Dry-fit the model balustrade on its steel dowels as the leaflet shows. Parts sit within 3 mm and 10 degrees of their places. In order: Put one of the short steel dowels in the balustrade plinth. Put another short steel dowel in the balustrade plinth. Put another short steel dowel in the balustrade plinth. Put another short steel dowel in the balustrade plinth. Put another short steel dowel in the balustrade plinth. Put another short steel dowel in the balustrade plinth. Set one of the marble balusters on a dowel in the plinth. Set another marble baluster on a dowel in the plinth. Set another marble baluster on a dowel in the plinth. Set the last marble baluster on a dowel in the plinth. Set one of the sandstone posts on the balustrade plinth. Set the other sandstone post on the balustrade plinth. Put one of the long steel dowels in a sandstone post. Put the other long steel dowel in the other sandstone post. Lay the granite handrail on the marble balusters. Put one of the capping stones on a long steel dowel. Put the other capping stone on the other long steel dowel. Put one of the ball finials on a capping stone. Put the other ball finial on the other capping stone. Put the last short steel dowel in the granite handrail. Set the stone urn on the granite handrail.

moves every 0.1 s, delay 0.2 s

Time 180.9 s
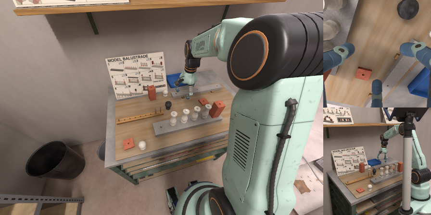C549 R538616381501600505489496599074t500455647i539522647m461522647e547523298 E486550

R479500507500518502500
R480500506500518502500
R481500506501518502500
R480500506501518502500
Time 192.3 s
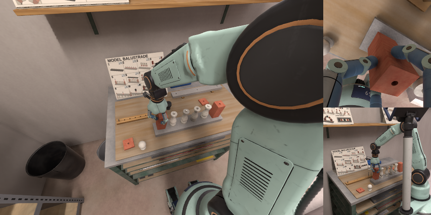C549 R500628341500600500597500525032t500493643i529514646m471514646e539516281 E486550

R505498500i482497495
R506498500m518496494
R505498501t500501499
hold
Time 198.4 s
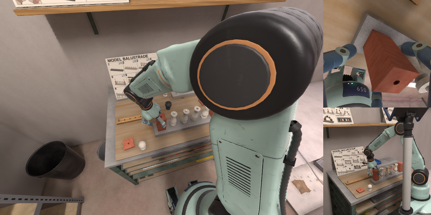C549 R498633340527596508593472525072t500458647i540522647m461522646e529520285 E486550

Ri499500500
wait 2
R499496500
R499491500499500501500
R498484500499500502500
R497477500499500502500t500501500i499500500m501500500
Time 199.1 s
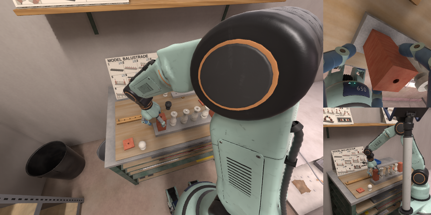C549 R498631340527596508593472525070t500457647i538522647m463521646e529519285 E486550

R495473502499500503500i499499500
R494473507499500505500t500505500i496497500m504498500
R493479522498499507500t500505500i496497500
R492487536496498509500t500510500i491495500m509495500
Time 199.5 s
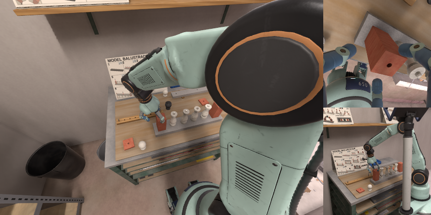C549 R496621340523597507594476525069t500458647i537521647m463521646e533517281 E486550

R491495546496498511500t500511500i489494500m510494500
R491502548497498512500t500503499i496498499m504498499
R497514543498498509500t500507498i491495497m509495498
R503525537499498506500t500505500i496498500m504498500
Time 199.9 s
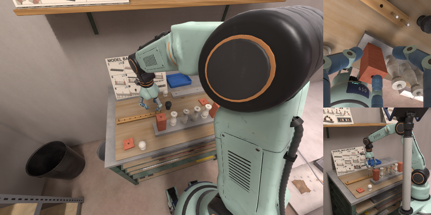C549 R492616356508600502595491529047t500469647i528516647m472516646e533520287 E486550

R507533527500499504500t500503501m502498501
R507536517500500502500t500502501i498499501m502499501
R505532507t500503499i496498499m504497499
R503527502t500508497i490495496m510494496
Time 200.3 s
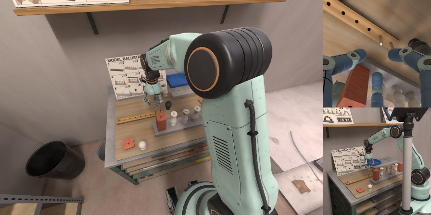C549 R493630371500600499595500531038t500473647i523513646m476514646e530529302 E486550

R501518500t500502499i498499499m502499499
R500512500t500505499i495497498m505497498
Rt500496502i505502503m496503503
Rm496502502
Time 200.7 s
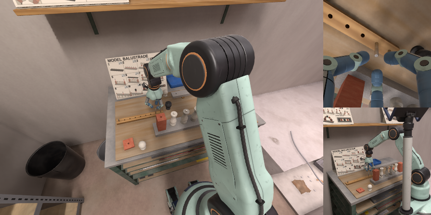C549 R494638372500600500595500531026t500478645i517510644m482510644e529532305 E486550

hold
R500500499
R500501500
R500504500
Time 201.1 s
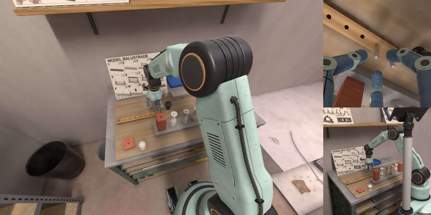C549 R494639372500600500595500531033t500475647i521512647m479512646e529532305 E486550

R499507500
R499511500
R500515500
R500518499
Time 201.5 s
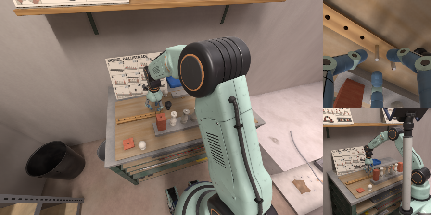C549 R494642372500600500595500531034t500475647i522512647m478512646e528533306 E486550

R500517499
R500513498
R500509499
hold
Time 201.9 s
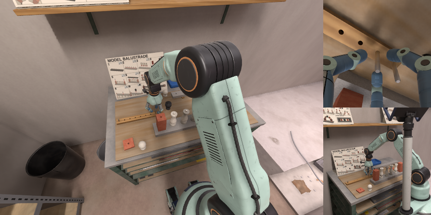C549 R494648371500600500595500531034t500475647i522512647m478512646e527535308 E486550

hold
R500500500
hold
Rt500505500i495497500m504498500
hold
Rt500505500i495497500
